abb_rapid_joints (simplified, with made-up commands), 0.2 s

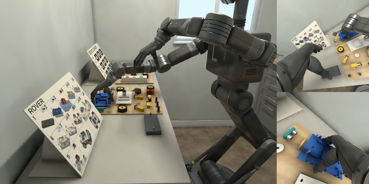R joints 61 11 -40 43 21 -60 31, 705 -208 24, 0 0 -100, 98 -18 0, 96, tips 15 -16 121, 21 111 122, 4 109 124, -13 111 120, -28 107 100. L joints 113 19 -97 103 74 -82 86, 474 -2 275, 0 0 -100, -100 0 0, 96, tips 15 12 123, 21 -106 124, 4 -106 125, -13 -107 122, -28 -104 102. Torso joints 337. Base. Camera 720 980 551, -19 -91 -38, -98 20 0
T_ROB_R: MoveAbsJ [61.1,11.3,-39.8,42.6,20.6,-60.3,31.4], v10, fine, tool0;
T_ROB_R: g_MoveTo 96.0;
T_ROB_R: Set_thumb [14.8,-16.3,121.3];
T_ROB_R: Set_index [21.1,110.5,122.3];
T_ROB_R: Set_middle [3.9,108.9,124.3];
T_ROB_R: Set_ring [-12.6,111.2,119.7];
T_ROB_R: Set_little [-28.3,107.3,100.3];
T_ROB_L: MoveAbsJ [113.0,18.8,-96.7,103.0,73.6,-82.3,86.2], v10, fine, tool0;
T_ROB_L: g_MoveTo 96.0;
T_ROB_L: Set_thumb [15.1,12.0,123.1];
T_ROB_L: Set_index [21.1,-105.7,124.2];
T_ROB_L: Set_middle [4.0,-106.2,125.3];
T_ROB_L: Set_ring [-12.5,-106.9,121.5];
T_ROB_L: Set_little [-28.1,-104.4,102.2];
Set_torso [336.7];
Set_base [0.0,0.0,0.0];

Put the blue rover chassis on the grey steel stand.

T_ROB_R: MoveAbsJ [60.8,11.2,-39.8,42.1,20.3,-59.6,31.4], v30, fine, tool0;
T_ROB_R: g_MoveTo 94.4;
T_ROB_R: Set_thumb [14.8,-11.8,122.8];
T_ROB_R: Set_index [21.1,105.1,124.6];
T_ROB_R: Set_middle [3.9,103.1,125.2];
T_ROB_R: Set_ring [-12.6,105.2,121.2];
T_ROB_R: Set_little [-28.2,102.8,103.2];
T_ROB_L: MoveAbsJ [113.0,18.8,-96.7,102.9,73.6,-82.3,86.1], v10, fine, tool0;
Set_base [0.1,-0.1,0.0];
